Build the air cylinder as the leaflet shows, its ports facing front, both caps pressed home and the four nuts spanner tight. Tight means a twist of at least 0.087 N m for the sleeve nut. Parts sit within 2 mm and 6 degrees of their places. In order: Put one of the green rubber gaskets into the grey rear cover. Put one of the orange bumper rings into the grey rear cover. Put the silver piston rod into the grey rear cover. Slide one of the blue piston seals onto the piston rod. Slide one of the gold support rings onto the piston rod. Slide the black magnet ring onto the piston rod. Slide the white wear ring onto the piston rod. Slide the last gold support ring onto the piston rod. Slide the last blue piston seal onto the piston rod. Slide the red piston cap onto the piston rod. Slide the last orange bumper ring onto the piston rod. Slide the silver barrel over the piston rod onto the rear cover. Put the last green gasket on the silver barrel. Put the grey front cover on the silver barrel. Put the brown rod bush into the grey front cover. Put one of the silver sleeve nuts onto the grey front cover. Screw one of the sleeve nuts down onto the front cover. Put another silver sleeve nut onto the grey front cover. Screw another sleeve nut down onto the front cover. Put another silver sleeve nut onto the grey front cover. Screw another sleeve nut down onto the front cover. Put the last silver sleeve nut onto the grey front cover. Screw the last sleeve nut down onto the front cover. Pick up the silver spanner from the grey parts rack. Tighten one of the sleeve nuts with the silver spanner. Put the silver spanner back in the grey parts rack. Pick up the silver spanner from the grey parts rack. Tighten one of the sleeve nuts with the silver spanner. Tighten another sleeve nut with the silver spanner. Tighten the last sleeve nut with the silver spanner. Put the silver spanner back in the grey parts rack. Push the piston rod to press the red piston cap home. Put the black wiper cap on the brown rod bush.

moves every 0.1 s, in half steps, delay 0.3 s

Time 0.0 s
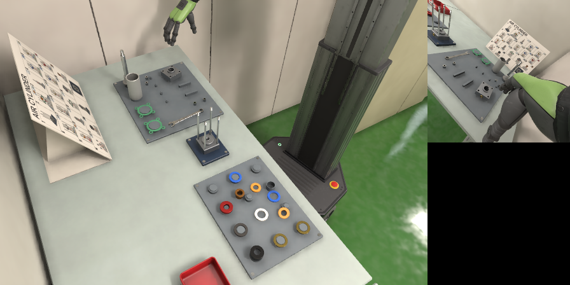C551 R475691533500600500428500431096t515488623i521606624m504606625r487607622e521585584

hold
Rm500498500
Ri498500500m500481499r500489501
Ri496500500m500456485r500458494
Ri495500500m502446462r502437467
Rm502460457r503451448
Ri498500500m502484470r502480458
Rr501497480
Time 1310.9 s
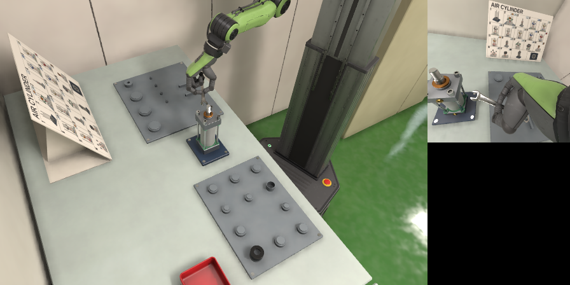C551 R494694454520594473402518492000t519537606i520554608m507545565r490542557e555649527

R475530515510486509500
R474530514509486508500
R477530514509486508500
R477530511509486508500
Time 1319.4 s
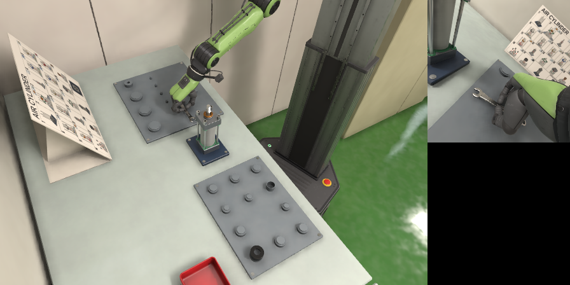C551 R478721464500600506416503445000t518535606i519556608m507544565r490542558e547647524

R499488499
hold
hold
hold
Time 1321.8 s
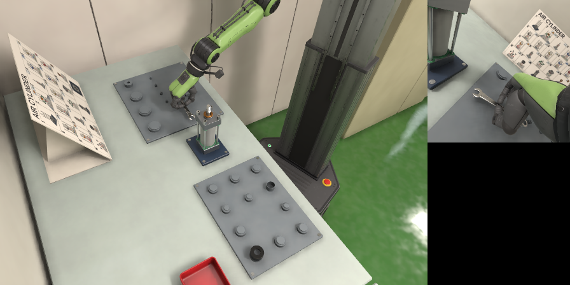C551 R478717464499600507416503445000t518535607i519555608m507544564r490542557e547647526

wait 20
R500494500
R500486500501498501500
R500476500
R501470499503496503500
R501466496502496504500
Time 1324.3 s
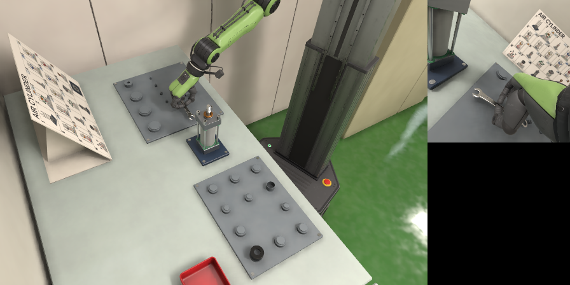C551 R478716464499600507416503445000t518534607i519555608m507544564r490542557e547647526

R501464493502496504500
R501462493500496503500
R501462490500496503500
R502462489499496504500
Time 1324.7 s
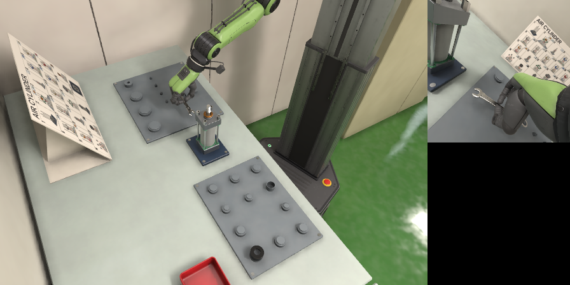C551 R478710463497600508418502443000t518534607i519555608m507544564r490542557e547647528

R502462489499494504500
R502464491500494506500
R502464489
R504464487500496503500
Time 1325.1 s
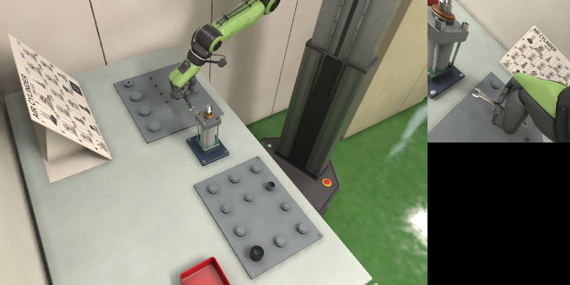C551 R478703462494600508419500441000t518534607i519555608m507544564r490542557e548647528

R505464483499494504500
R505466483499494504500
R506466481499494504500
R509468481499494501500
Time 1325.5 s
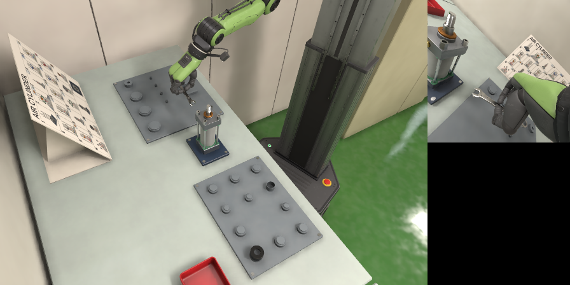C551 R478694459490599507422497437000t518534607i519555608m507544564r490542557e548647528

R512470478500492503500
R511472475500492503500
R513476471501490501500
R514480470501490501500
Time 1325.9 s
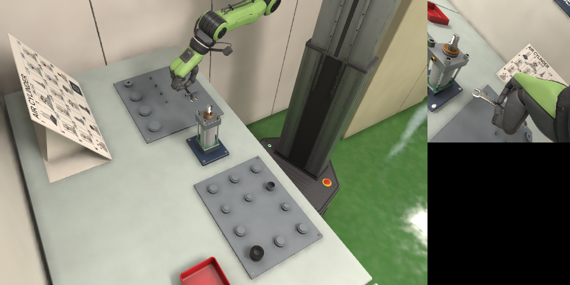C551 R480688455488599506425495434000t518534607i519555608m507544564r490542557e548648526

R512482468499490501500
R514484467500488503500
R515488465503486503500
R514496470504486501500
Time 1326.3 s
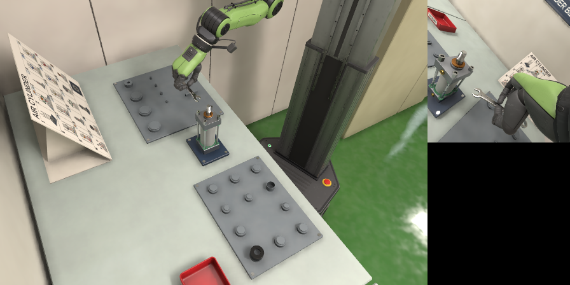C551 R482683449486599505430494429000t518534607i519555608m507544564r490542557e549648521

R513502474504486501500
R510506480506488500500
R506506487503492500500
R503502494503496500500
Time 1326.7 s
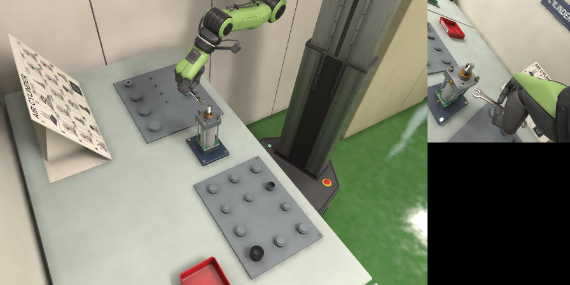C551 R485681443484599506437494422000t518534607i519555608m507544564r490542557e551648515

hold
hold
hold
R504502501493502502500
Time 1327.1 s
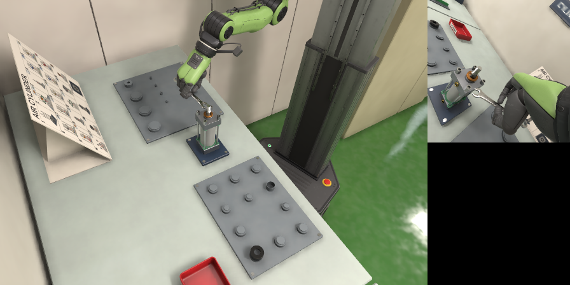C551 R486682441483598508441496419000t518534607i519555608m507544564r490542557e551648513

R504502501489504503500
R506502500492502503500
R504500498496500502500
R505502497499500499500
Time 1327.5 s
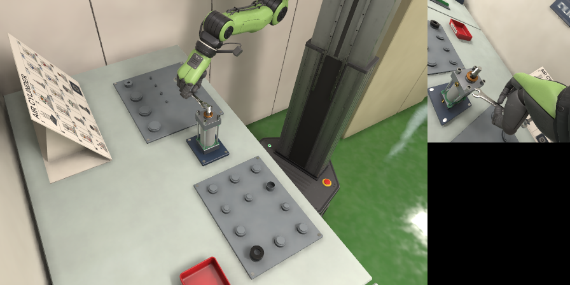C551 R486682441483598505441494420000t518534607i519555608m507544564r490542557e553649515

R507502495
R507502495499500499500
R507500498499500499500
R506500500
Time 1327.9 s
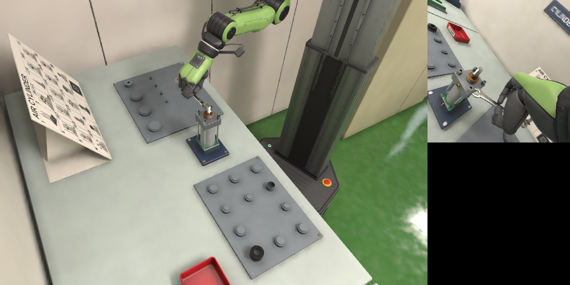C551 R487682440482598502440491420000t518534607i519555608m507544564r490542557e554649515

R504500498
R503500497
R503500497
hold
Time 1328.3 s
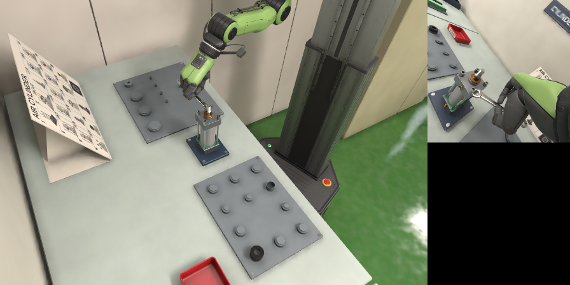C551 R488683440483599502440491420000t518534607i519555608m507544564r490542557e555649515

hold
hold
R503500500500502497500
R504500498
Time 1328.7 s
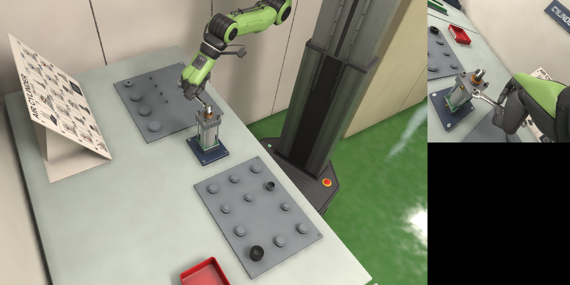C551 R489683439483599501440491420000t518534607i519555608m507544564r490542557e555649515

R505500497
hold
R504500498
R504500498500500500500
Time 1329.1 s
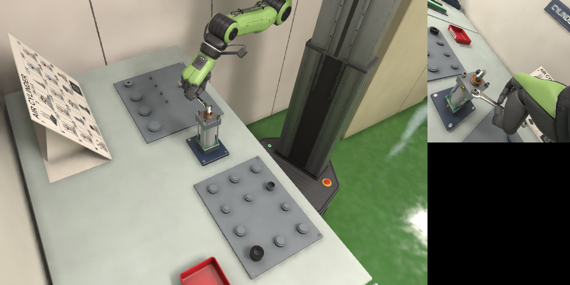C551 R489683439485599501440492421000t518534607i519555608m507544564r490542557e555649514

hold
hold
R501500499
hold
hold
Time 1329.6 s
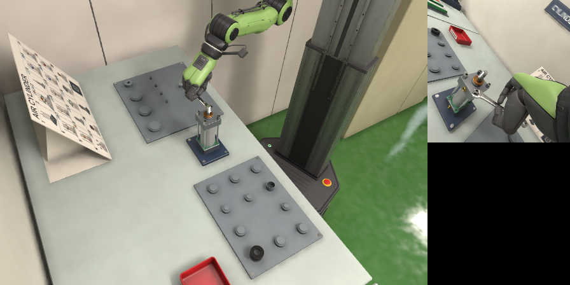C551 R490683439485599501440492421000t518534607i519555608m507544564r490542557e556649514

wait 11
R501500501500504497500
R503502503497506495500
R502502504495510493500
R502504504495512493500
R503504505497512492500
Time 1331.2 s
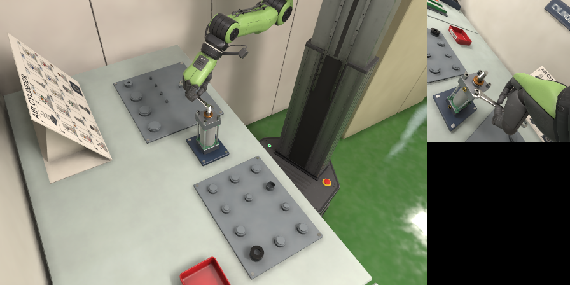C551 R490683439487599501438492422000t518534607i519555608m507544564r490542557e556649514

R503506505497512492500
R503506505495512493500
R503506505495512493500
R503504505495510493500
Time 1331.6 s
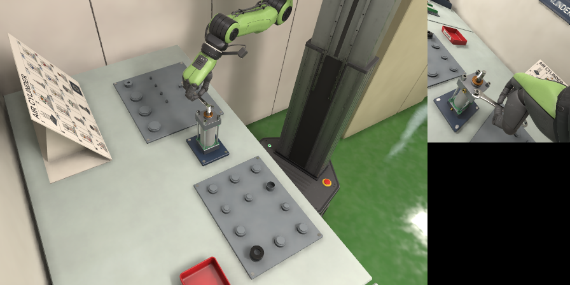C551 R491684440492600498431494428000t518534607i519555608m507544564r490542557e556649515

R503504505497510495500
R503502505497508495500
R503502503498506496500
hold
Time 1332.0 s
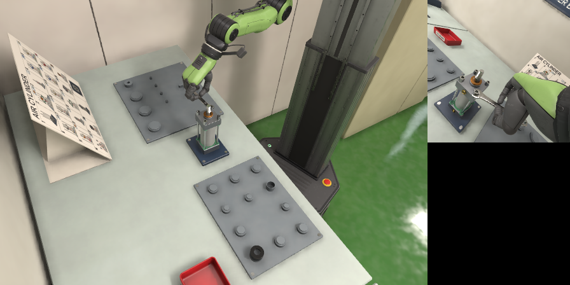C551 R492685441497600496426495433000t518534607i519555608m507544564r490542557e556649516

R501500501
hold
hold
hold
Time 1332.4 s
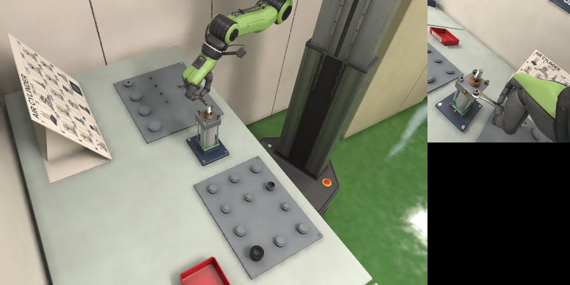C551 R492685441499600495424496436000t518534607i519555608m507544564r490542557e556649517

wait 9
R500500503499504499500
R502500504497506497500
R503502505497510495500
R505504507497512492500
R506506508495514490500
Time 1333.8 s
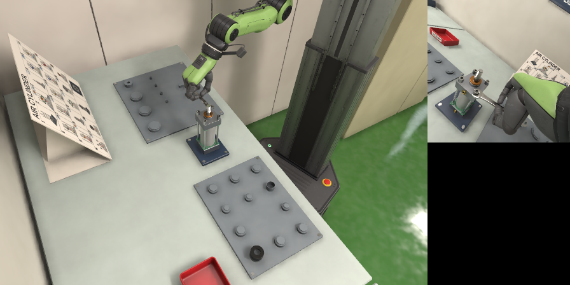C551 R492685441499600494423496437000t518534607i519555608m507544564r490542557e556649517

R507506507494514492500
R507504507494514492500
R507504507495514490500
R506506505495514490500
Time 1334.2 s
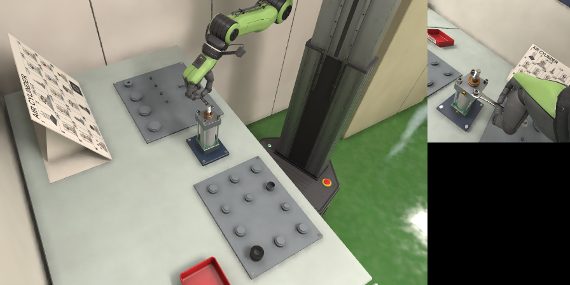C551 R493686442504599491417499444000t518534607i519555608m507544564r490542557e556649518

R506506505495512493500
R506504505495510493500
R504502504497508495500
R503502503
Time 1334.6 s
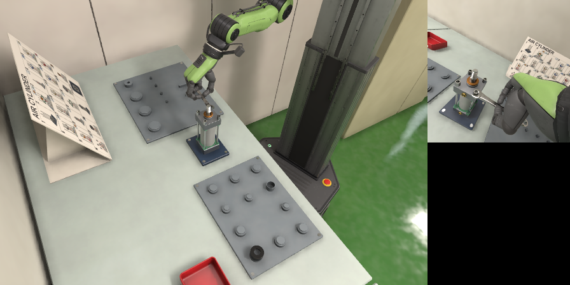C551 R495687443509599487413502451000t518534607i519555608m507544564r490542557e557649519

hold
hold
hold
hold
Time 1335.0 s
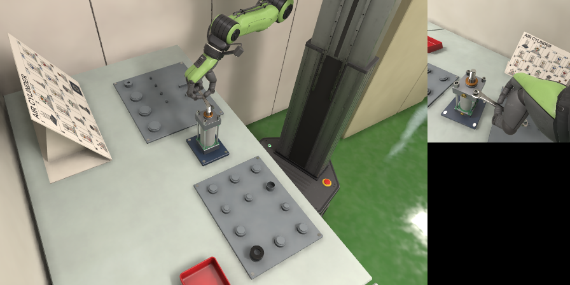C551 R495688443512598484410504456000t518534607i519555608m507544564r490542557e557650519

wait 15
R504500501500504497500
R507500504497508495500
R507500504495510493500
R507502504494512495500
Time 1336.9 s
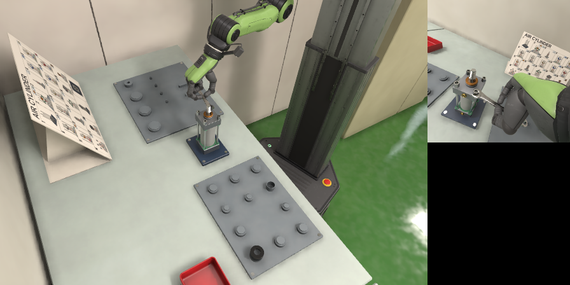C551 R496688443512598484410504456000t518534607i519555608m507544564r490542557e557650519

R509504502494512495500
R509504502493512493500
R509504502494512495500
R509504502494510495500
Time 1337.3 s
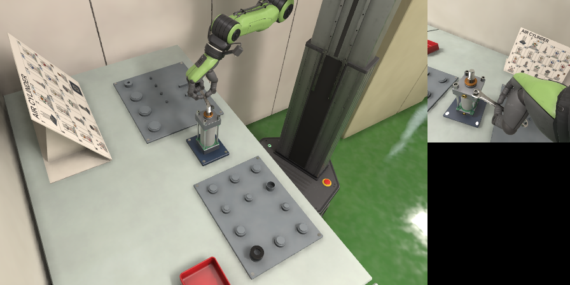C551 R497688444515597480407507463000t518534607i519555608m507544564r490542557e558650520

R509504502496510496500
R507504501496508496500
hold
hold
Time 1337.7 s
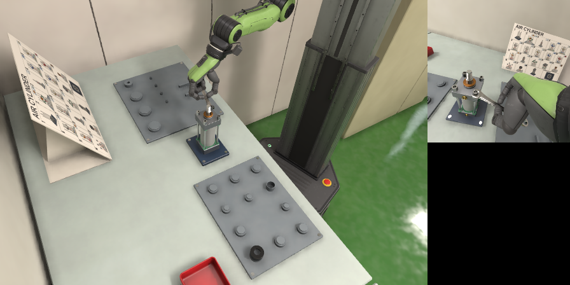C551 R498689444517595474405509470000t518534607i519555608m507544564r490542557e559650521

hold
hold
hold
hold
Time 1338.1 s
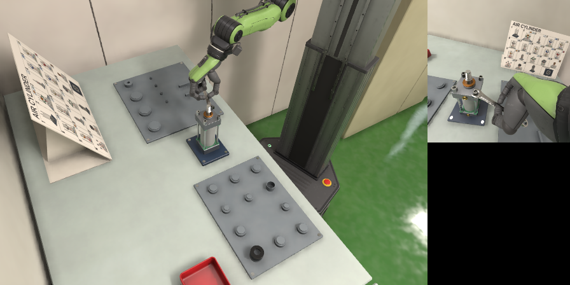C551 R499689444518594472404510473000t518534607i519555607m507544564r490542557e560650522

hold
hold
hold
hold
hold
hold
hold
hold
hold
hold
hold
hold
hold
hold
hold
hold
hold
hold
hold
Rt499504498i501496498
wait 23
R500498500500496503500
R499498499500492506500
R497496497502490507500
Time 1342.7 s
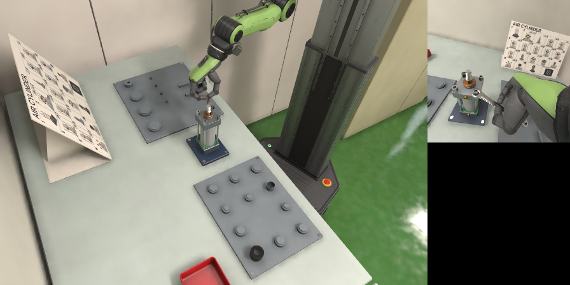C551 R499689444518594472404510473000t518534607i519555608m507544564r490542557e560650522

R496496499506490505500
R496496499504492504500
R497498497503494503500
R499498499
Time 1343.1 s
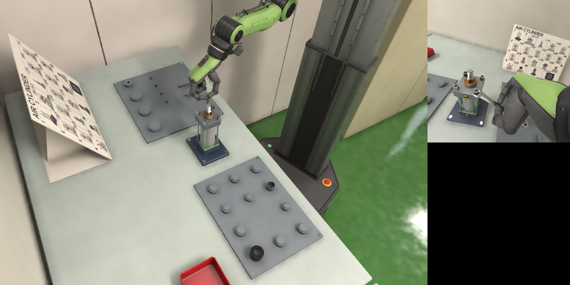C551 R498689444515596475406507467000t517534607i519555608m507544564r490542557e560650521

hold
R500498500500500500500
hold
hold
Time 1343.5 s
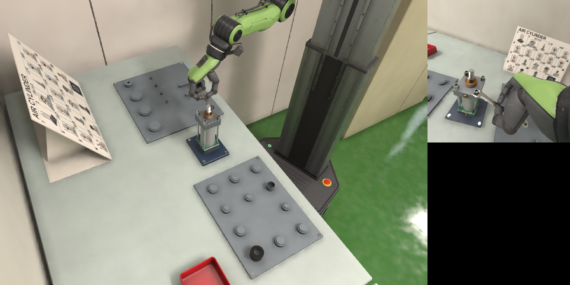C551 R498689444515596477407506465000t517534607i519555608m507544564r490542557e559650521

hold
hold
hold
hold
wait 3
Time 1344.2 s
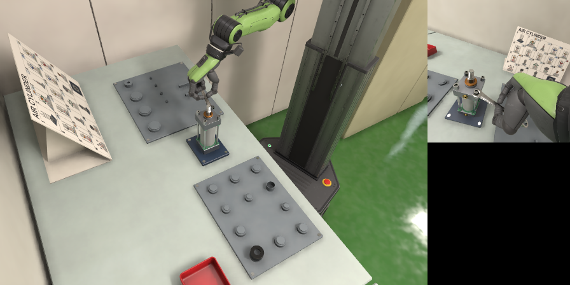C551 R497689444515596477407506465000t517534607i519555608m507544564r490542557e559650521

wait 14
Rt501504497i500497498
hold
hold
hold
hold
hold
hold
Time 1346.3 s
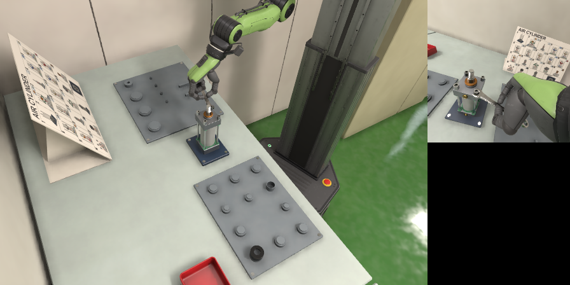C551 R497689444515596477407506465000t517534606i519555608m507544564r490542557e559650521

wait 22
R500502500499504499500
R501504501496508496500
R504506501494512495500
R507506501493514493500
R509506502491516492500
R509506502491516492500
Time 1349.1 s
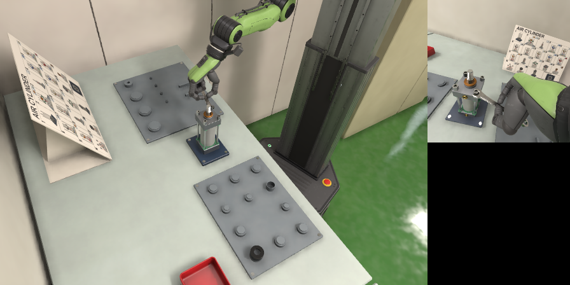C551 R498689444516595474405507469000t517534606i519555607m507544564r490542557e560650522

R510506501490516493500
R510506501490516493500
R511504502490514493500
R513504501491514492500
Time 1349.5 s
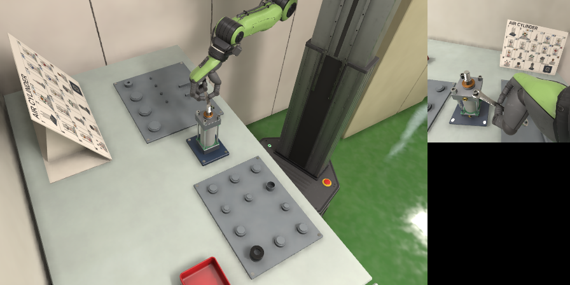C551 R499691443518592466403511479000t517535606i519556607m507544564r490542557e561650523

R511506499493512493500
R510506501493510493500t501502499
R508506500494508495500
R508504500497506497500
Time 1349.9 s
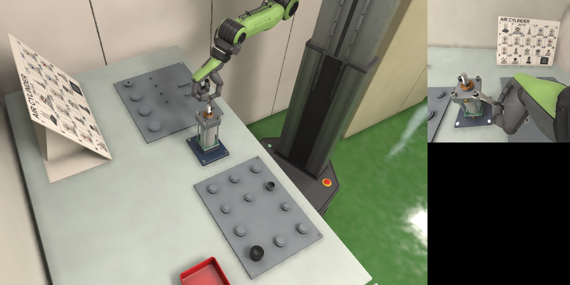C551 R501691443519588457402515488000t518536605i518557608m507544564r490542557e564650524

R503502500499502499500t500503499
R500500500
R500500500500500500500
hold
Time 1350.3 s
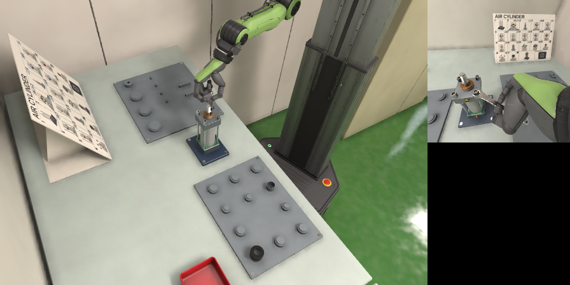C551 R502692443519587454402517492000t518536605i519556607m507544564r490542557e565650525

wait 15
R497498500502496504500
R496496502503492505500
R495496503506492505500
R495496506507494504500
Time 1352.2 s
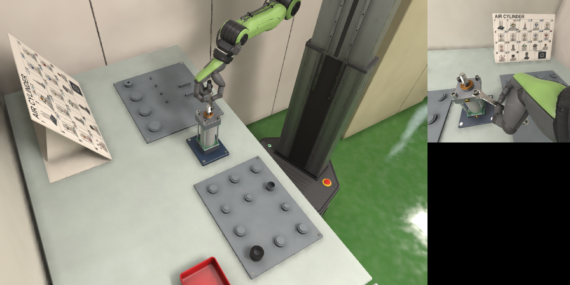C551 R502692443519587454402517492000t518536606i519556607m507544564r490542557e565650525

R495496509
R495496509503498503500
R496498510
R496496510504498501500
